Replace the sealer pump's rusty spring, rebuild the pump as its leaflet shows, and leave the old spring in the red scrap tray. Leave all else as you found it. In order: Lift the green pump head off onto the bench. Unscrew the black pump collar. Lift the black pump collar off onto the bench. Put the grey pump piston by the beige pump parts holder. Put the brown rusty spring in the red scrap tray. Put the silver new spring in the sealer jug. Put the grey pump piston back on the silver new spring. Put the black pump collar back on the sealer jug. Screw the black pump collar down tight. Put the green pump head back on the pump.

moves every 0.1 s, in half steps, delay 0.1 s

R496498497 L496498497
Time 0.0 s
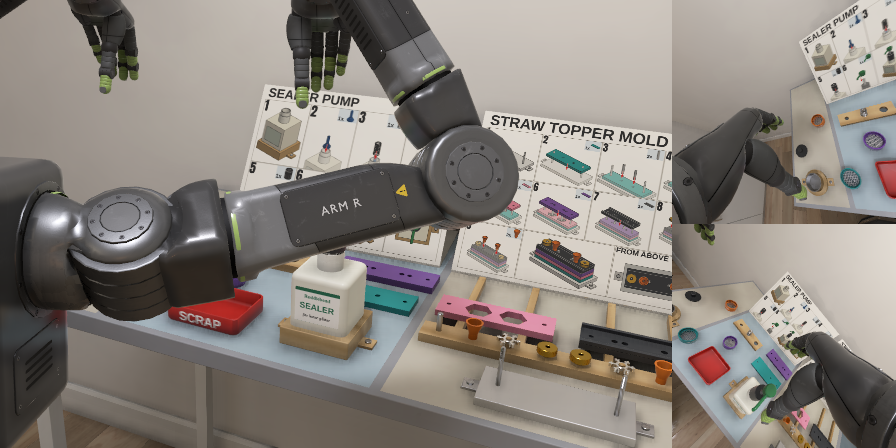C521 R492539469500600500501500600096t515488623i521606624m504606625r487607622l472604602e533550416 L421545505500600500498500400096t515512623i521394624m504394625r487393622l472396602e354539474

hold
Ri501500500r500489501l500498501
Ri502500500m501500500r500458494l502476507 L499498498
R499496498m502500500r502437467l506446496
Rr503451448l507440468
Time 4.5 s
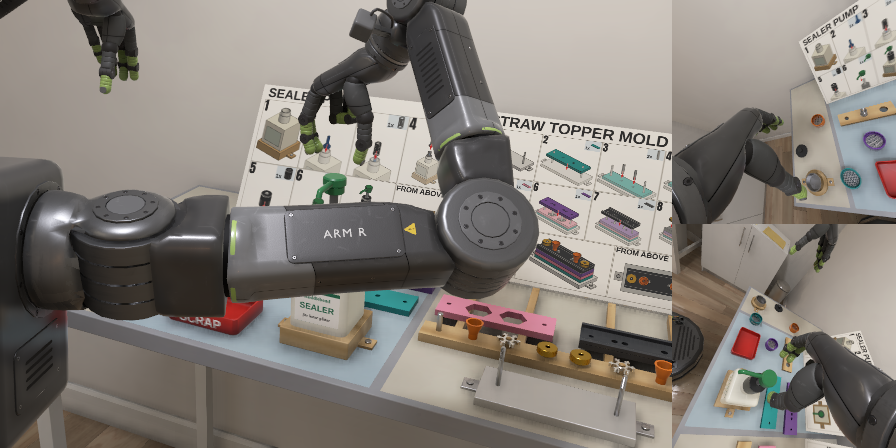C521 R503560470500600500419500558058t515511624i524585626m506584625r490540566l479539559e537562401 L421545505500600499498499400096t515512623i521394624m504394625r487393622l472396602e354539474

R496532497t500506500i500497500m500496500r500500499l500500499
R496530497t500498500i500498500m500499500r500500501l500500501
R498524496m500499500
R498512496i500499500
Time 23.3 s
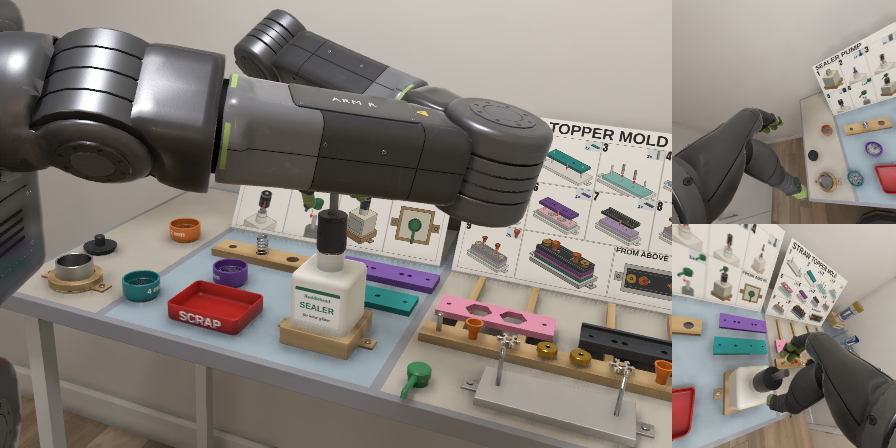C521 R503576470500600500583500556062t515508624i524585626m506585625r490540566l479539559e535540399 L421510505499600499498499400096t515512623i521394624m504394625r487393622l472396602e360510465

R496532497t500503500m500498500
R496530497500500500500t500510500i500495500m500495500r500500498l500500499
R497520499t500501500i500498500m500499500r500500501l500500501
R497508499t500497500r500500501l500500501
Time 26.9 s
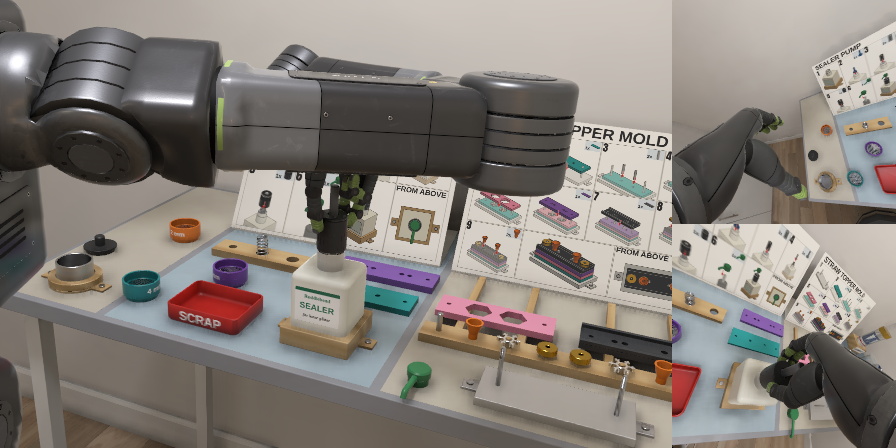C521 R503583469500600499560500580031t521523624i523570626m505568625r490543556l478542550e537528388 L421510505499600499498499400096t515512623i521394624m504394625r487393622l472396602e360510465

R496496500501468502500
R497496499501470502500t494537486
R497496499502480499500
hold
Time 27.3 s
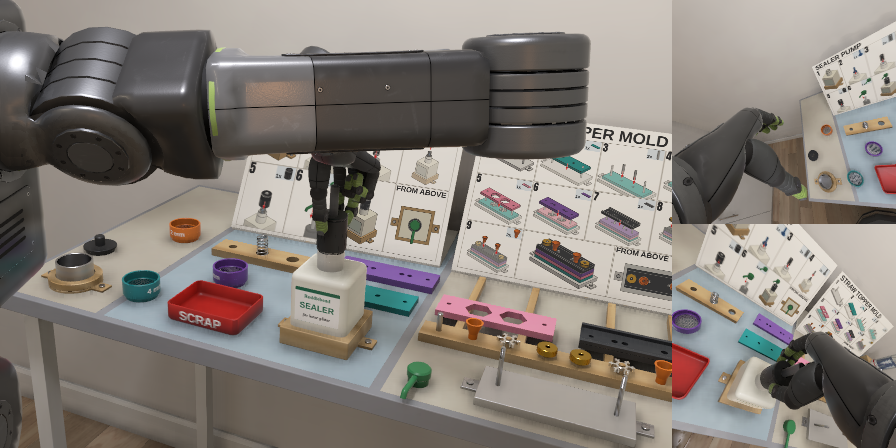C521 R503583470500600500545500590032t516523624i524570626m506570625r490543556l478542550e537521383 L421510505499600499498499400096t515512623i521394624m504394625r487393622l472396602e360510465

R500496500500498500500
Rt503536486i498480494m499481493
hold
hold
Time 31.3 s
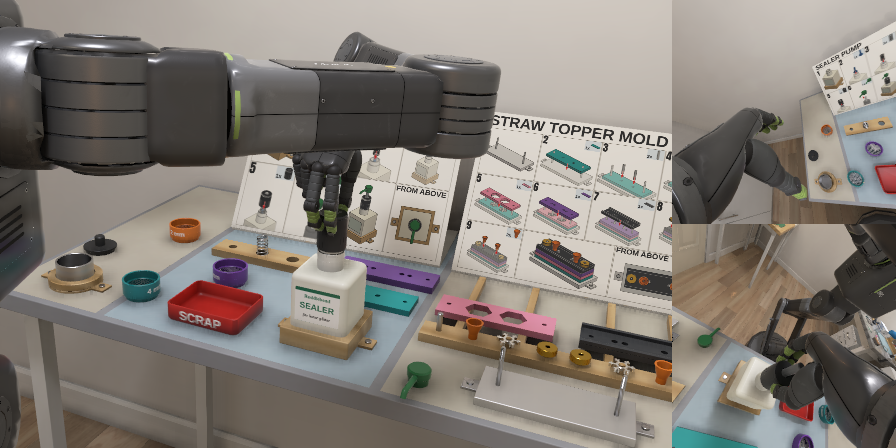C521 R503583469499600500456500410031t515524624i524570626m506570625r490543556l478542550e529532421 L421510506499600499498499400096t515512623i521394624m504394625r487393622l472396602e360509465

hold
Rt501524493i498485496m500488496
Rt500506499i499497499m500497499
Rt500499500i500501500m500501500
Rt500499500i500501500m500501500
Rt500499500i500501500m500501500
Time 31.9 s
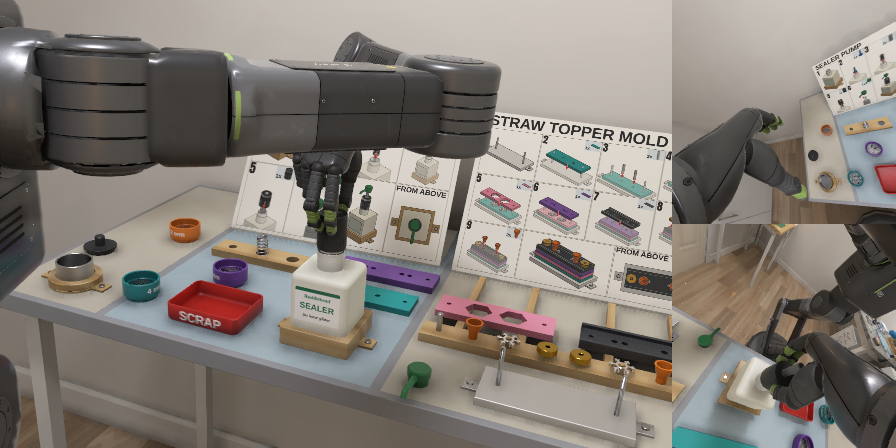C521 R503582469500600500456500410035t515522624i525572626m505573625r490543556l478542550e529532421 L421510505499600499498499400096t515512623i521394624m504394625r487393622l472396602e360509465

Rt500498500i500502500m500502500
Rt500493500i499506500m500506500r500499502l500499501
Rt500489500i499511500m501513500r500496504l501498505
Rm501510500r500499505l500499504
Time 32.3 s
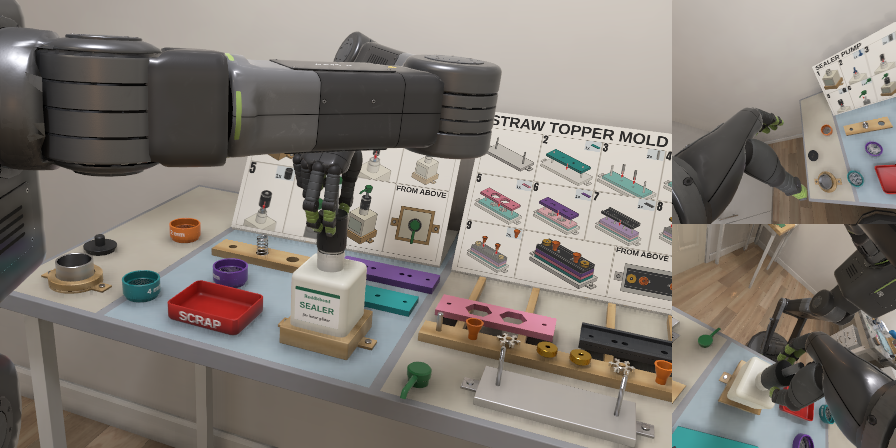C521 R503582469500600500456500410049t515515624i524579626m506580626r490542558l478540552e529532421 L421510505499600499498499400096t515512623i521394624m504394625r487393622l472396602e360509465

Ri500505500m501504500r500499503l501498504
Rm500499500r500501504l500499504
Rl501499504
R499498498500510500500r500500503
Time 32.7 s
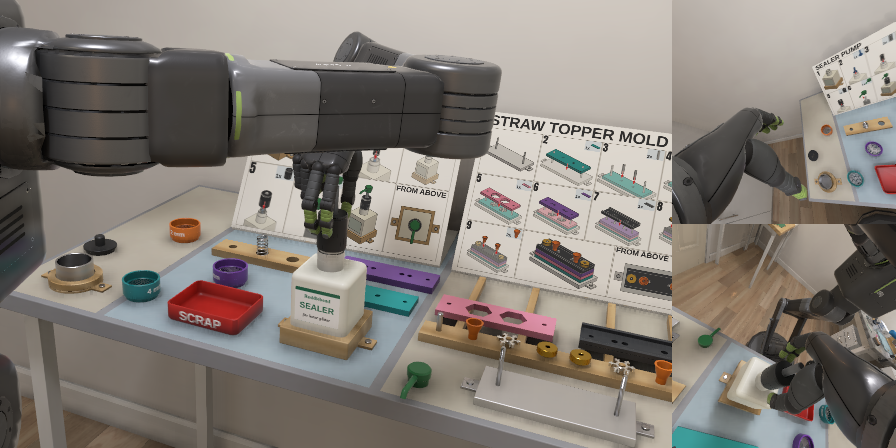C521 R503582469500600500456500410059t515510624i524584626m506584626r490541563l479539558e529532421 L421510505499600499498499400096t515512623i521394624m504394625r487393622l472396602e360509465

R497498499500544500500r500500502
R499498498500576500500t500501500i500499499l500500501
R501498497502594499500r500499501
R498496496502596499500r500499501
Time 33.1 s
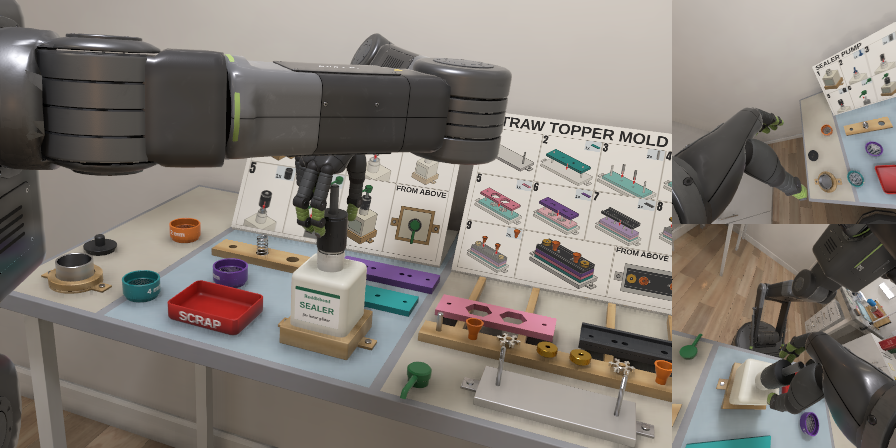C521 R503583470500600500423500437058t515510624i524583625m506584626r490541565l479539559e532532414 L421510506499600499498499400096t515512623i521394624m504394625r487393622l472396602e360509465

R498496496500596500500
R496496497500598500500
R497498499500596500500
R497496499503596501500
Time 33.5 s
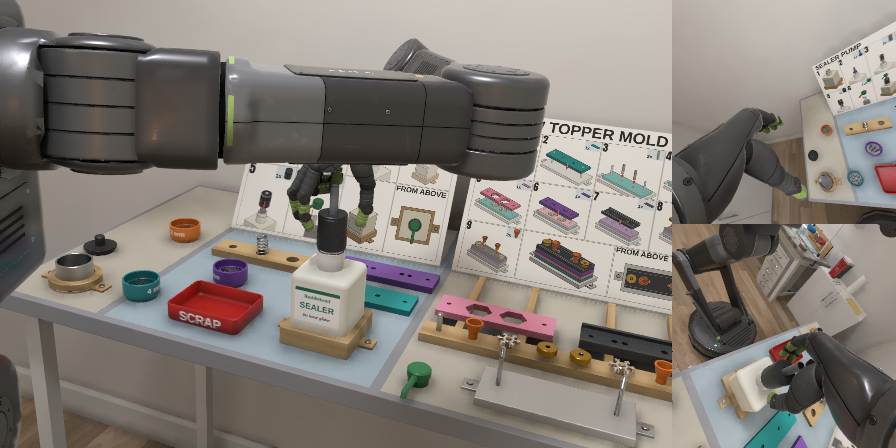C521 R503583469501600499400501498058t515510624i524583625m506584626r490540566l479539560e536531399 L421510505499600499498499400096t515512623i521394624m504394625r487393622l472396602e360509465

R499496498503596501500
R498496496502598499500
R498498496502598499500e503488419
R496498497502596499500
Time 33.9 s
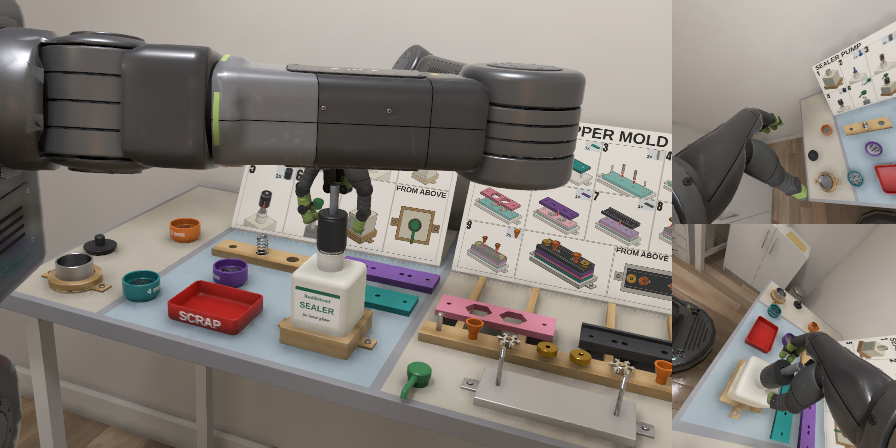C521 R503583470501600499420501560058t515510624i524583625m506584626r490540566l479539560e537528382 L421510505499600499498499400096t515512623i521394624m504394625r487393622l472396602e360509465

R497496499503590501500
R497496499503586501500
R496498497500584500500
R495498498500584500500
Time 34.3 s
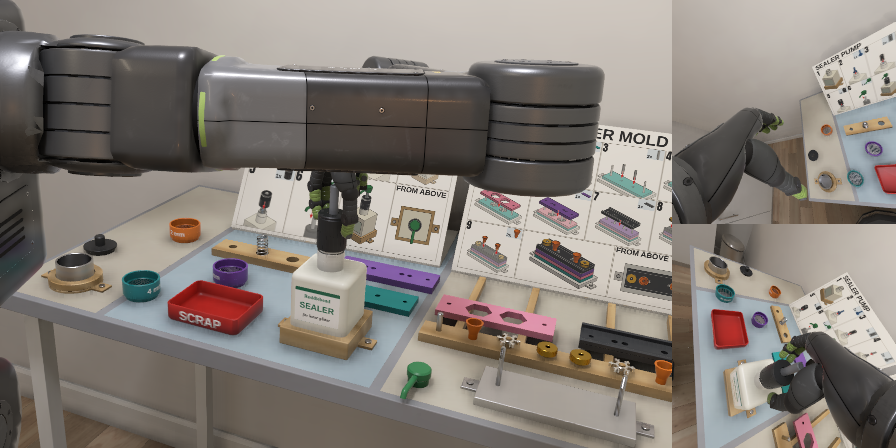C521 R503583469500600499469501595058t515510624i524583625m506584626r490540566l479539560e536525374 L421510505499600499498499400096t515512623i521394624m504394625r487393622l472396602e360510465

R497498499500586500500
R498496501500590500500
R499496503502594499500
R499498503502596499500
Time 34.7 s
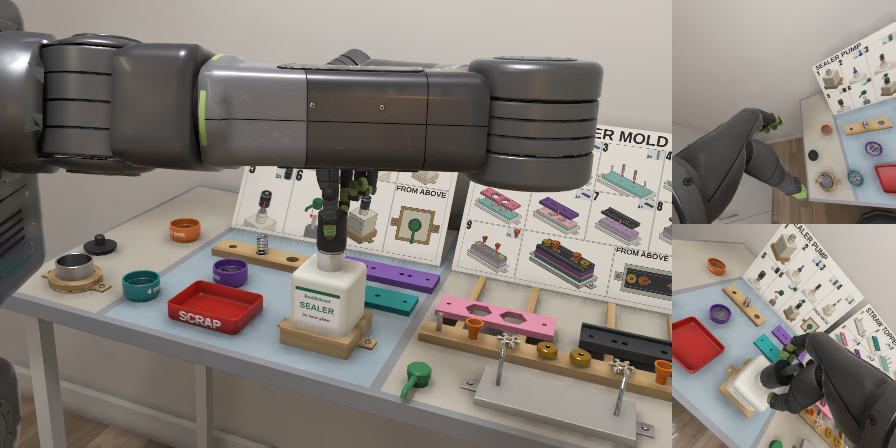C521 R503583469500600499529501596058t515510624i524583625m506584626r490540566l479539560e537526378 L421510505499600499498499400096t515512623i521394624m504394625r487393622l472396602e360510465

R498498501501596497500
R498498501499598498500e495526602
R497496499499578498500t500503500i500498500m500499499
R496498497497544499500t500508500i500496500m500496499r500500499l500501499
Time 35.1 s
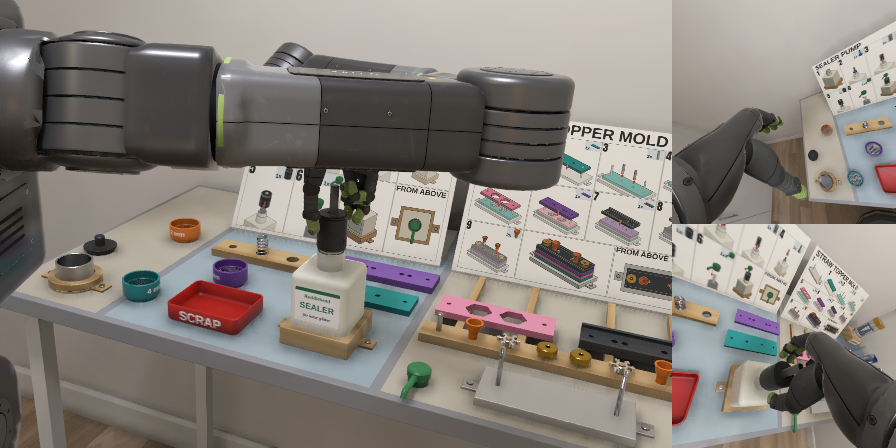C521 R503582470500600501579500561057t515511624i524582625m506583625r490540566l479539560e536531395 L421510505499600499498499400096t515512623i521394624m504394625r487393622l472396602e360509465

R495500496497514499500t500503500i500498500m500499500r500500501l500501500
Rt500499500i500500501m500499500r500500501
Rl500500501
Ri500501500
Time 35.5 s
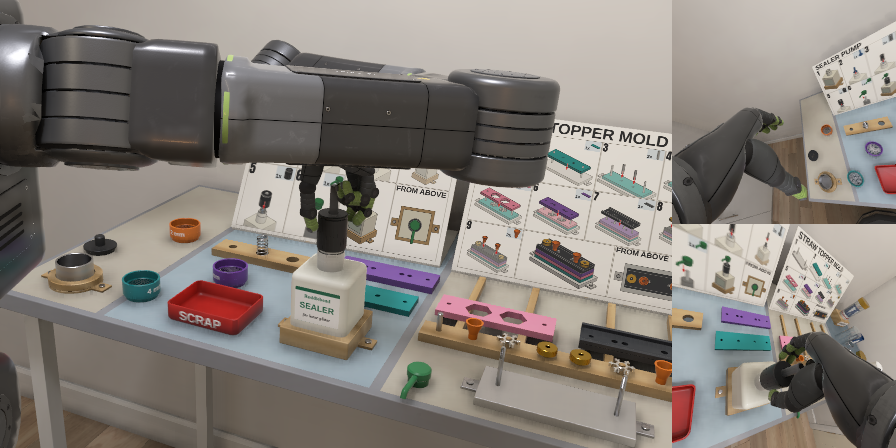C521 R503582469500600500583500556052t515513624i524581626m506581625r490540566l479540560e536532398 L421510505499600499498499400096t515512623i521394624m504394625r487393622l472396602e360509465

hold
Rt500503500i500497499m500498500
Rt500505500i500495500m500496500
Rt500505500i500495500m500496500
Rt500504500i500495500m500496500
Rt500504500i500495500m500496500
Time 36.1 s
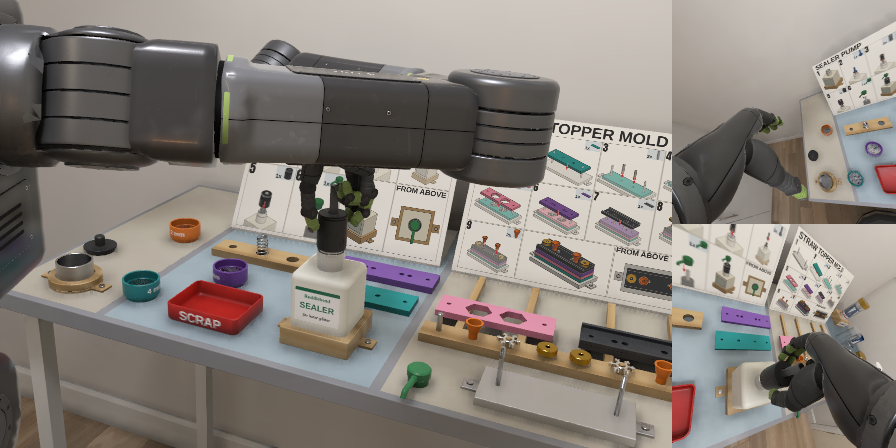C521 R503582469500600499583500556044t515517624i524576625m506577625r490540566l479539560e536532398 L421510505499600499498499400096t515512623i521394624m504394625r487393622l472396602e360509465

Rt500504500i500496500m500496500
Rt500504500i500496500m500496500
Rt500499500i500501500m500496500
Ri500501500m500496500
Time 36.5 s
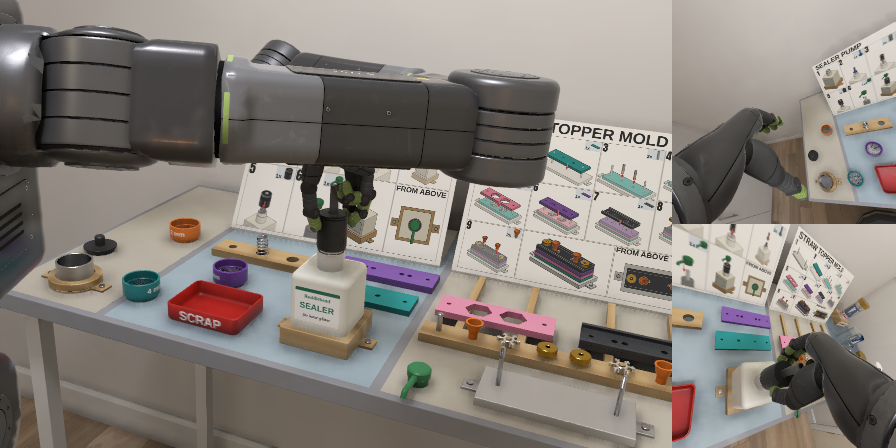C521 R503582469500600499583500556038t515519625i524573625m506572625r490540566l479539560e536532398 L421510505499600499498499400096t515512623i521394624m504394625r487393622l472396602e360509465

Rt500507499i499497500m500498500r500500499
Rt502521495i499490498m500492497r500500497l500500498
Rt502523495i499489498m500491497l501500497
Rt502525493i499488497m500489496r500500497
Rt502526493i498487497m500488496r500500497l501501497
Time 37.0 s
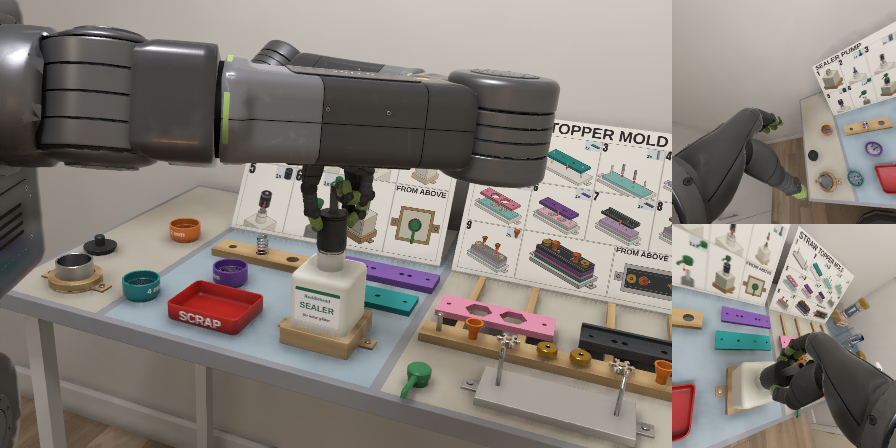C521 R503582469500600499583500556033t515522624i524571625m506571625r490540563l479539557e536532398 L421510505499600499498499400096t515512623i521394624m504394625r487393622l472396602e360509465

R497496499500486500500t503528491i498485496m500486495r500500497
R497496499500462500500t503529491r500500497l500500498
R497496499500442500500i498485496m499486495r500500497l500500498
R497494499500434500500t503530490i498484496m499485495l500500498
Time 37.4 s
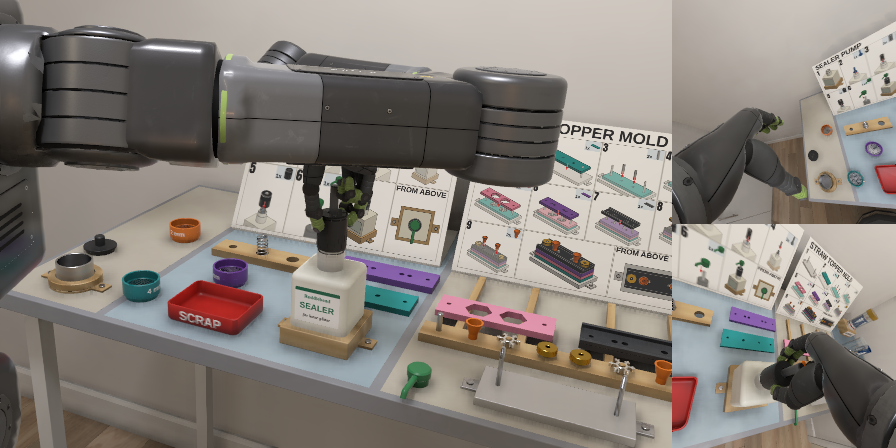C521 R503582469500600499569501573033t515523624i524571625m506570625r490540560l479540554e537529391 L421510505499600499498499400096t515512623i521394624m504394625r487393622l472396602e360509465

R497494499501434502500t503531490r500501497l500501498
R497496499501434502500t504534488i497482495m500484494l500501498
R496496497503434501500t504537486i497481494m500482493
R496496497502434499500r500501499l500501499
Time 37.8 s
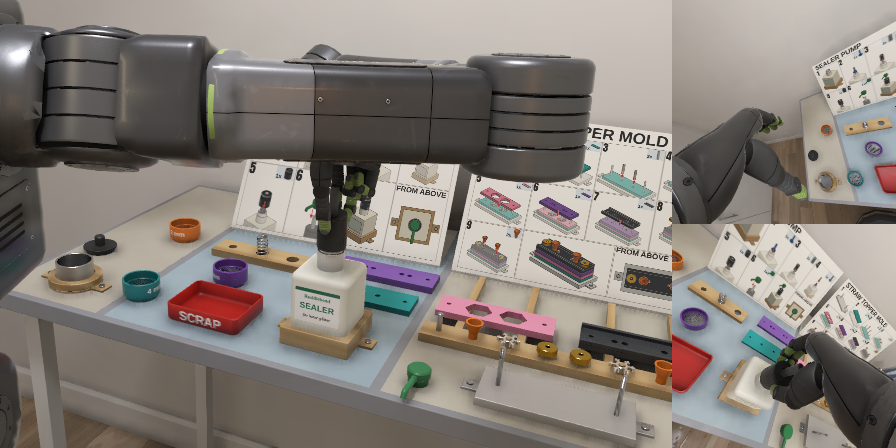C521 R503582469500600499529501596032t516523624i524571625m506570625r490541557l479541552e537524379 L421510505499600499498499400096t515512623i521394624m504394625r487393622l472396602e360509465

R496496497500434500500
R497496499501434502500r499502499
R497496499501434502500
R496496497500434500500e500504496
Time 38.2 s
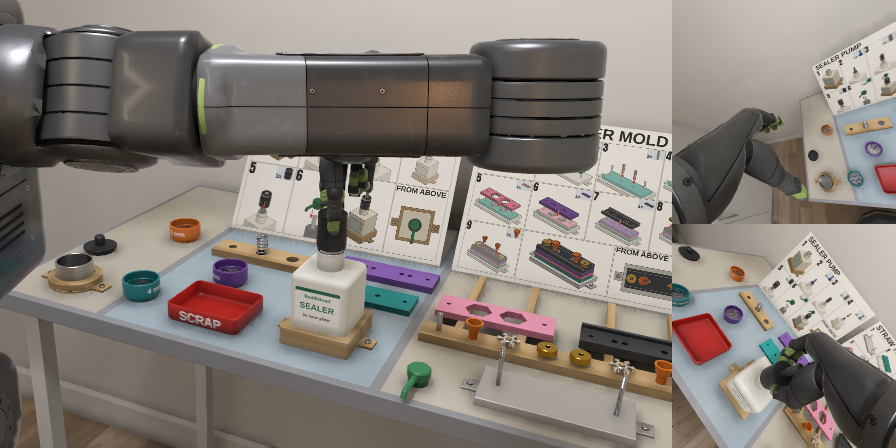C521 R503582469500600500484500599032t516523624i524571625m506570625r490543556l478542551e536522374 L421510505499600499498499400096t515512623i521394624m504394625r487393622l472396602e360509465

R496496497500432500500
R498496496500432500500
R498496496500432500500
R498496496500434500500
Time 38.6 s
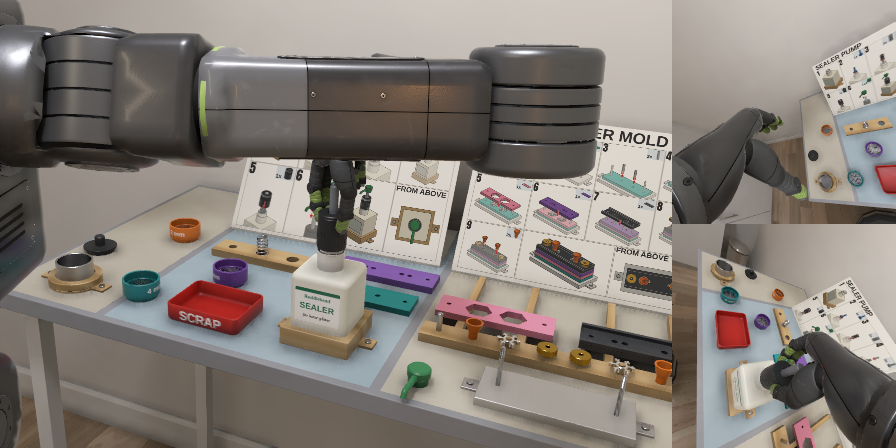C521 R503582469500600500442501582032t516523624i524571625m506570625r490543556l478542551e537524377 L421510506499600499498499400096t515512623i521394624m504394625r487393622l472396602e360509465

R498496496500448500500
R498496496500470500500
hold
hold
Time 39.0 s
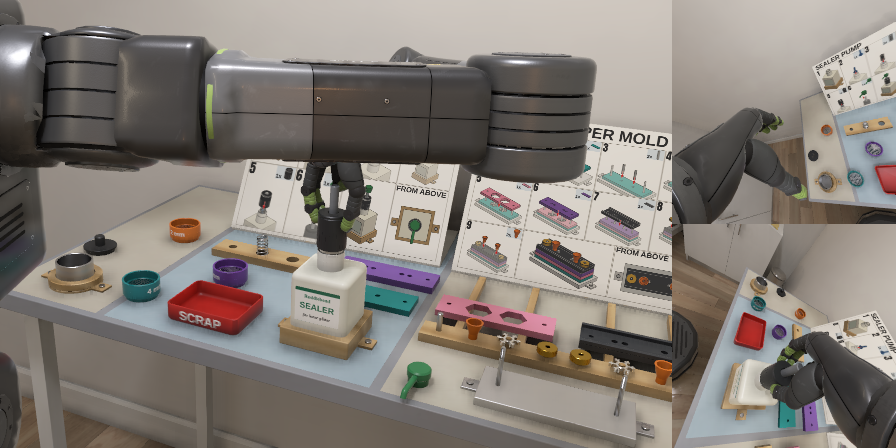C521 R503582469500600500424500565032t516523624i524571625m506570625r490543556l478542551e537525381 L421510506499600499498499400096t515512623i521394624m504394625r487393622l472396602e360509465

hold
R498496496500476500500
R498496496500450500500t502536486
R498496496500436500500
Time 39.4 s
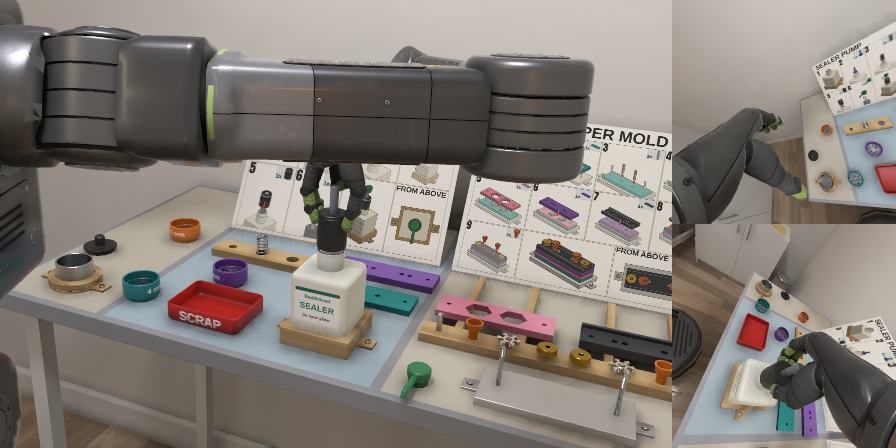C521 R503582469500600500415500553032t515523624i524571625m506570625r490543556l478542551e537527384 L421510505499600499498499400096t515512623i521394624m504394625r487393622l472396602e360509465

R499496498500434500500
R499496498500434500500
R499496498500432500500
R499496498500434500500
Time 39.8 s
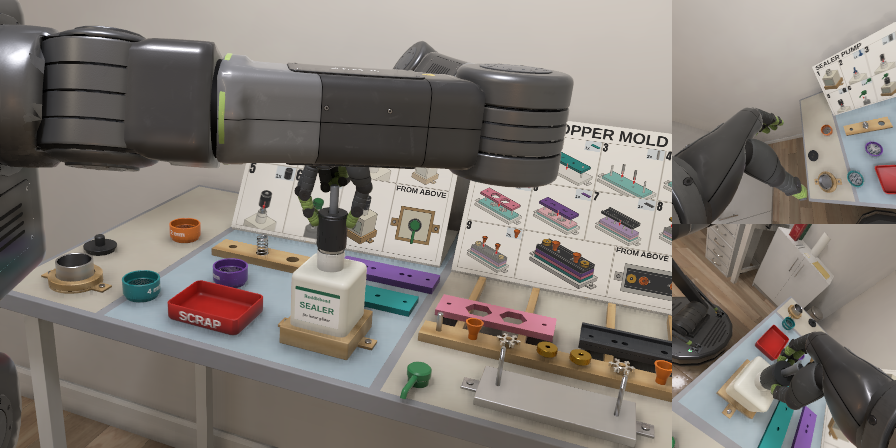C521 R503582469500600500400500509032t515523624i524571625m506570625r490543556l478542551e536531395 L421510505499600499498499400096t515512623i521394624m504394625r487393622l472396602e360509465

R499496498499434498500
R498496496499434498500e488510558
R498496496500434500500
R499496498500434500500
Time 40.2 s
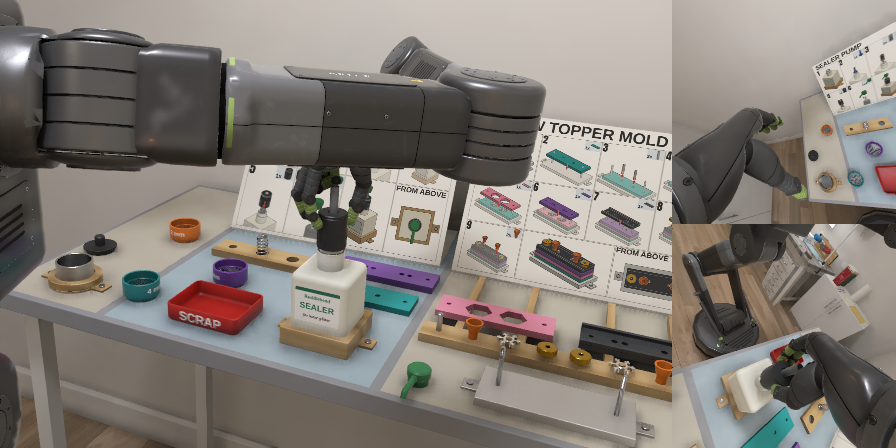C521 R503582469500600500407500464032t514523624i524571625m506570625r490543556l478542551e534533407 L421510506499600499498499400096t515512623i521394624m504394625r487393622l472396602e360510465

R499496498500434500500
R499496498499434498500
R499496498499436498500
R499496498500436500500e484494538
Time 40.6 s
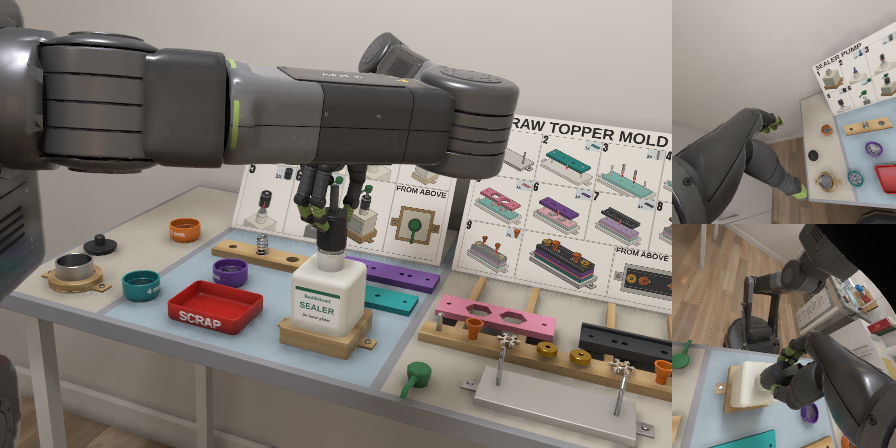C521 R503582469500600500432499427032t514523624i524571625m506570625r490543556l478542551e531535416 L421510505499600499498499400096t515512623i521394624m504394625r487393622l472396602e360509465

R499496498500438500500e485474533
R499496498500458500500
hold
hold
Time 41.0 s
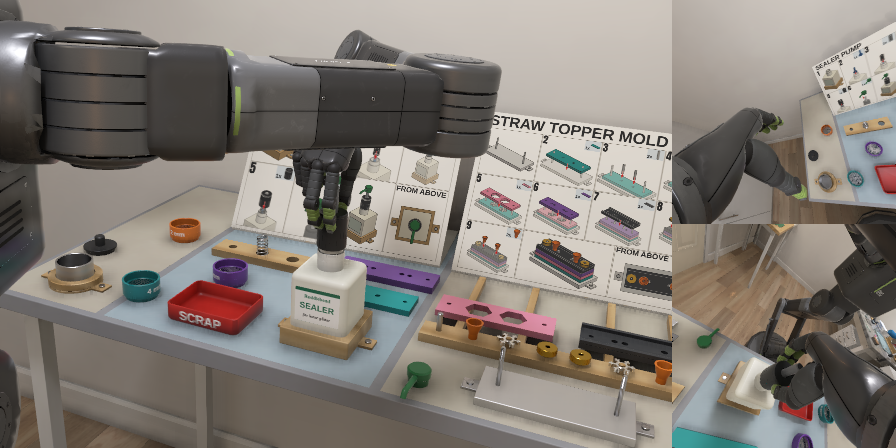C521 R503582469499600499457499410032t514523624i524571625m506570625r490543556l478542551e529532421 L421510506499600499498499400096t515512623i521394624m504394625r487393622l472396602e360509465

hold
hold
R499498498500500500500
hold
hold
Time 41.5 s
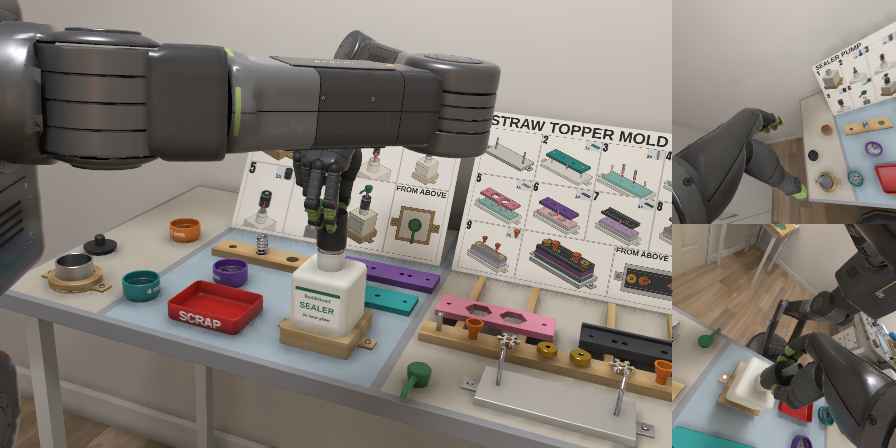C521 R503582469499600499457499410032t514523624i524571625m506570625r490543556l478542551e528532421 L421510505499600499498499400096t515512623i521394624m504394625r487393622l472396602e360509465

hold
Rt503523493i499488497m500489496
Rt500504500i500498500m500498500
Rt500499500i500501500m500501500
Rt500499500i500501500m500501500
Rt500499500i500502500m500501500
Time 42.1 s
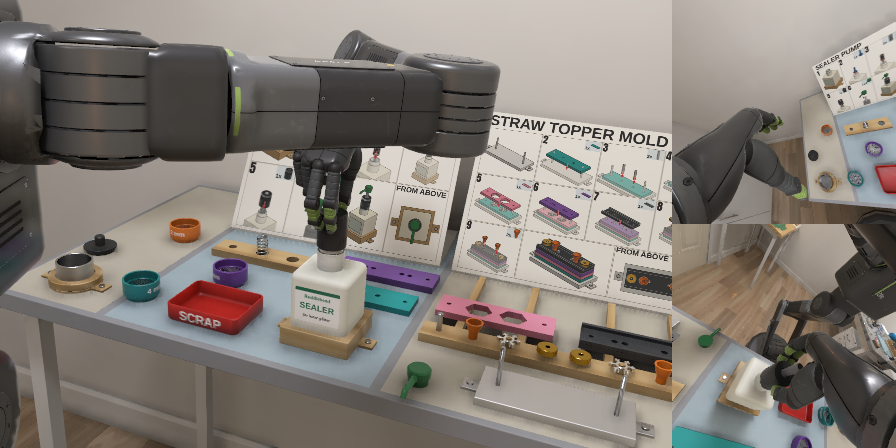C521 R503582469499600499457499410037t514521624i524573625m506573625r490543556l478542551e528532421 L421510505499600499498499400096t515512623i521394624m504394625r487393622l472396602e360509465

Rt500498500i500502500m500502500
R496498497t501492500i499507500m500507500r500499502l500499502
Rt501489500i500511500m501513499r500499504
Ri500508500m501509500r501497505l501498505
Rt501496500i500503500m500503500r500499506l500499503
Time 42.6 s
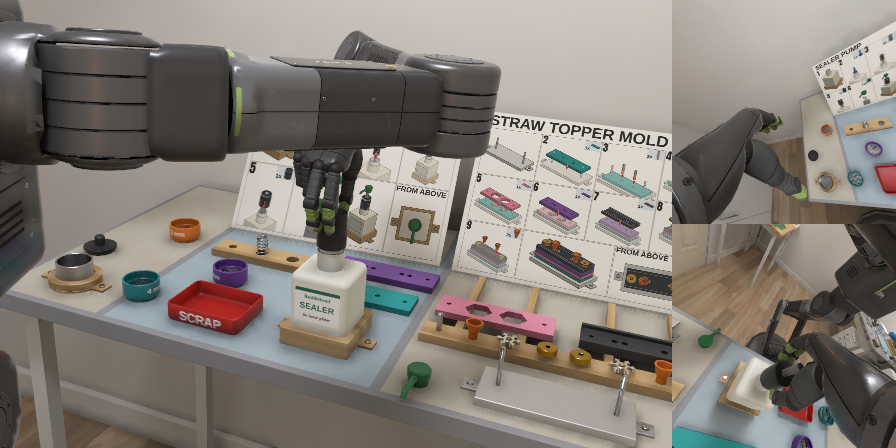C521 R503582469499600499457499410055t514512624i524582626m506583625r490542559l478541553e529532421 L421510505499600499498499400096t515512623i521394624m504394625r487393622l472396602e360509465

Rm500499500l500500503
Rr500501503l500500502
R499496498502514499500r500500502
R499496498501548497500l500500501
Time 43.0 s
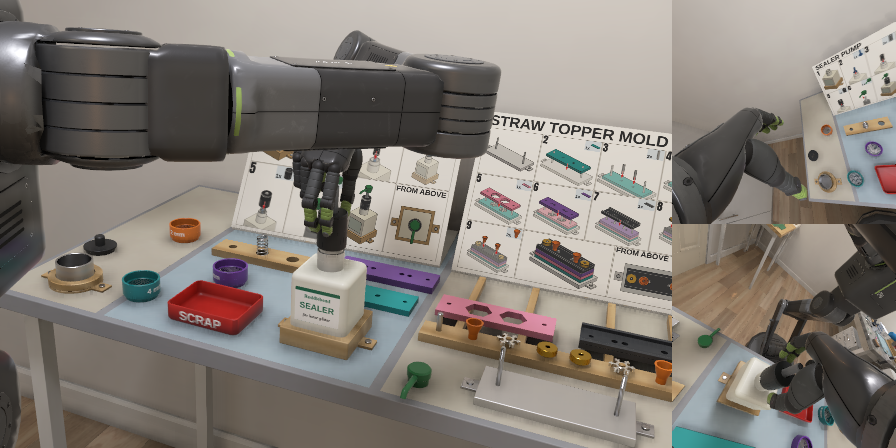C521 R503582469499600499456499410058t515510624i524583626m506584625r490541564l478540557e529532421 L421510505499600499498499400096t515512623i521394624m504394625r487393622l472396602e360509465

R498496496501580497500r500499501l500500501
R498498496500594500500
R498496496501598502500r500500501
R499496498500596500500l501499501
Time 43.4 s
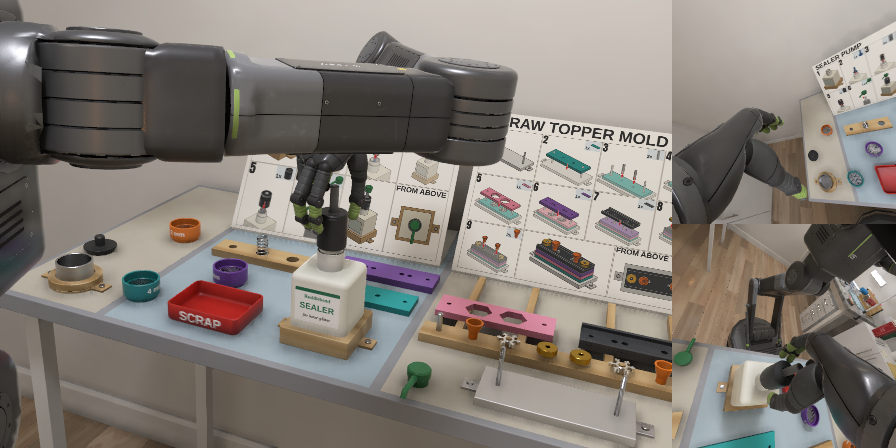C521 R503582469500600500417500445058t515510624i524583626m506584625r490540566l478540558e533532410 L421510505499600499498499400096t515512623i521394624m504394625r487393622l472396602e360509465

R497496499500596500500
R496498497502596499500
R496496497503596501500
R498496496503596501500
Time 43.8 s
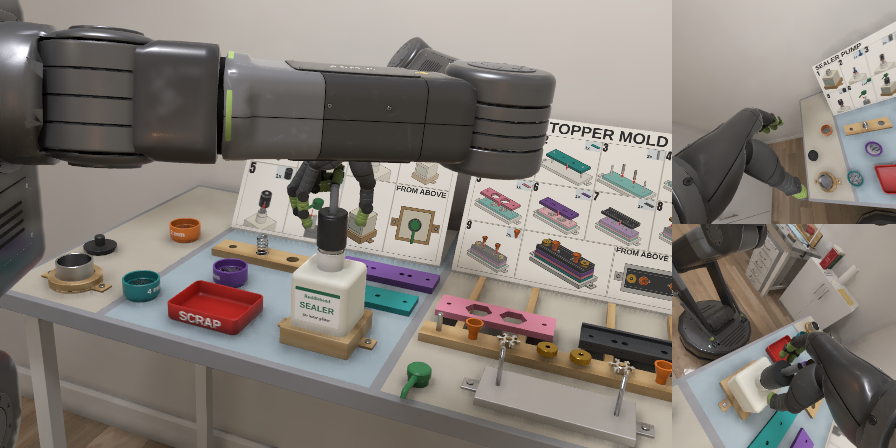C521 R503582469501600499400501508058t515510624i524583626m506584625r490540566l479539559e537529394 L421510505499600499498499400096t515512623i521394624m504394625r487393622l472396602e360509465

R499496498502596499500
R499498498502596499500
R497498499502596499500e498486431
R496496497503590501500
